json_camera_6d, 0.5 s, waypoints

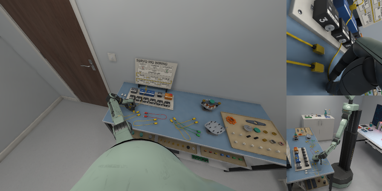R -107 140 975, 38 82 42, 73 -55 40, 0, tips 20 43 148, 22 67 150, 8 53 85, -14 49 75. Base. Head -8 50. Camera 854, 0 -65 -76
{"arm": {"position": [-0.107, 0.140, 0.975], "rotation": [-0.559, -0.159, 0.814, 0.735, -0.549, 0.398], "gripper": 0.000, "thumb": [0.020, 0.043, 0.148], "index": [0.022, 0.067, 0.150], "middle": [0.008, 0.053, 0.085], "ring": [-0.014, 0.049, 0.075]}, "base": [0.000, 0.000, 0.000], "head": [-0.133, 0.869]}

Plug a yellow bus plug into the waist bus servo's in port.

{"arm": {"position": [-0.110, 0.144, 0.978], "rotation": [-0.581, 0.219, 0.784, 0.469, -0.698, 0.542], "gripper": 0.000, "thumb": [0.020, 0.046, 0.147], "index": [0.022, 0.064, 0.150], "middle": [0.008, 0.053, 0.085], "ring": [-0.014, 0.049, 0.075]}, "base": [0.000, 0.000, 0.000], "head": [-0.131, 0.869]}
